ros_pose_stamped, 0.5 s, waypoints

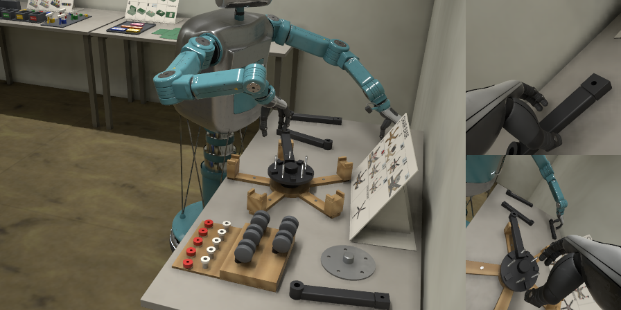R 465 -349 244, 0 0 -100, 26 96 0, 60, tips 15 9 125, 24 84 126, 6 84 126. L 674 246 38, 0 0 -100, -96 -27 0, 57, tips 15 -11 125, 24 -83 125, 6 -83 126. Base. Camera 1232 -1697 941, -50 73 -46, 82 57 2
right_pose: {position: {x: 0.4649, y: -0.3494, z: 0.2443}, orientation: {x: 0.133, y: 0.991, z: 0.001, w: 0.001}}
right_gripper: {position: 0.0598}
right_thumb: {thumb_x: 0.0152, thumb_y: 0.0094, thumb_z: 0.1246}
right_index: {index_x: 0.0238, index_y: 0.0841, index_z: 0.1258}
right_middle: {middle_x: 0.0064, middle_y: 0.0843, middle_z: 0.1258}
left_pose: {position: {x: 0.6738, y: 0.2459, z: 0.0378}, orientation: {x: 0.796, y: -0.605, z: 0.000, w: 0.003}}
left_gripper: {position: 0.0572}
left_thumb: {thumb_x: 0.0154, thumb_y: -0.0107, thumb_z: 0.1247}
left_index: {index_x: 0.0240, index_y: -0.0828, index_z: 0.1255}
left_middle: {middle_x: 0.0065, middle_y: -0.0829, middle_z: 0.1256}
base: {forward: 0.0000, left: 0.0000, turn_left: 0.000}

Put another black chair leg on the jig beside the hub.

right_pose: {position: {x: 0.4645, y: -0.3495, z: 0.2444}, orientation: {x: 0.133, y: 0.991, z: 0.001, w: 0.001}}
right_gripper: {position: 0.0602}
right_thumb: {thumb_x: 0.0155, thumb_y: 0.0085, thumb_z: 0.1249}
right_index: {index_x: 0.0238, index_y: 0.0834, index_z: 0.1258}
right_middle: {middle_x: 0.0064, middle_y: 0.0845, middle_z: 0.1259}
left_pose: {position: {x: 0.6746, y: 0.2466, z: 0.0115}, orientation: {x: 0.796, y: -0.605, z: 0.001, w: 0.002}}
left_gripper: {position: 0.0575}
left_thumb: {thumb_x: 0.0154, thumb_y: -0.0111, thumb_z: 0.1247}
left_index: {index_x: 0.0240, index_y: -0.0823, index_z: 0.1255}
left_middle: {middle_x: 0.0065, middle_y: -0.0824, middle_z: 0.1257}
base: {forward: -0.0001, left: -0.0001, turn_left: 0.000}
